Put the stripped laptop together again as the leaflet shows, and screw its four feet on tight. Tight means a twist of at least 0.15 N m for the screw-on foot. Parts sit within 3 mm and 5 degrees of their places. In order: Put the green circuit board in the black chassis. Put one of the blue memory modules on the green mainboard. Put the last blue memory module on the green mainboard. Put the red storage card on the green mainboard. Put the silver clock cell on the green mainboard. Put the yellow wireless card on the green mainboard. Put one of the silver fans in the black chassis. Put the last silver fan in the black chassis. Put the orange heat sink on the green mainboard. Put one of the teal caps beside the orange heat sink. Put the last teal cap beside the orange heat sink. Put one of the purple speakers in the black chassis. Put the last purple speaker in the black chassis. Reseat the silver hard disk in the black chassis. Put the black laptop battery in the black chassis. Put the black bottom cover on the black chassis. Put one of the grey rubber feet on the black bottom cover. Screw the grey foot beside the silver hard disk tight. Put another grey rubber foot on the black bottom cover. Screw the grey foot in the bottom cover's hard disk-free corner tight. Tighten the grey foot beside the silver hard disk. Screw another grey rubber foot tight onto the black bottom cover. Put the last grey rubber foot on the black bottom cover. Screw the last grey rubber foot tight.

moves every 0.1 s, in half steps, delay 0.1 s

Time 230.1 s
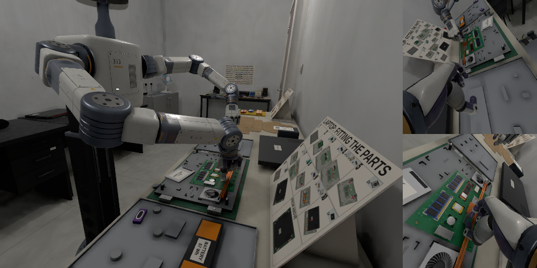C517 R521593407498600493533508594002t518534606i519557608m507545564r490542557l478541552e446526351 L536573497500600500508500600034t515487609i515420610m506456575r490460566l479461560e489489570

hold
hold
hold
hold
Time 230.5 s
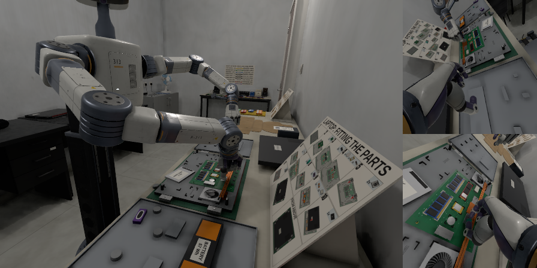C517 R521593407498600492533508594002t518534606i519557608m507545564r490542557l478541552e447525351 L536573497500600500508500600034t515487609i515420610m506456575r490460566l479461560e489489570

hold
R498500499
hold
R497500500
hold
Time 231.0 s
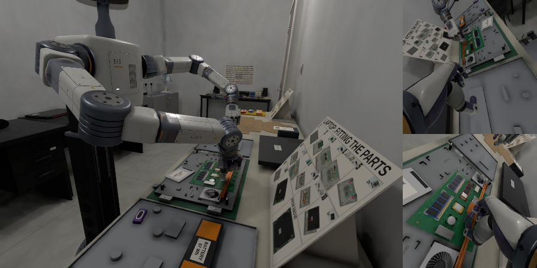C517 R521593406498600492533508594002t518534606i519557608m507545564r490542557l478541552e446525350 L536573497500600500508500600034t515487609i515420610m506456575r490460566l479461560e489489570

hold
hold
Rt501504498
hold
hold
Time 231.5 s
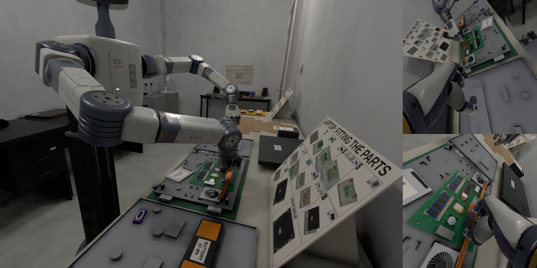C517 R521593406498600492533508594002t518534606i519557608m507545564r490542557l478541552e446525350 L536573497500600500508500600034t515487609i515420610m506456575r490460566l479461560e489489570

hold
R500502500
hold
R500504500
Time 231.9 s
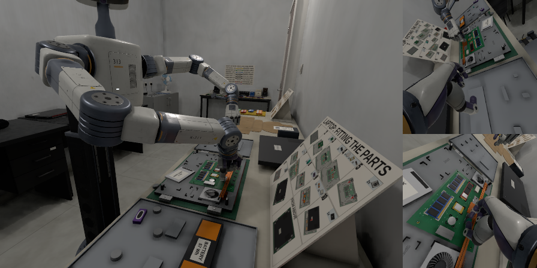C517 R521593407498600492533508594002t519534606i519557608m507545564r490542557l478541552e446525350 L536573497500600500508500600034t515487609i515420610m506456575r490460566l479461560e489489570

hold
R500504500
hold
R500502500
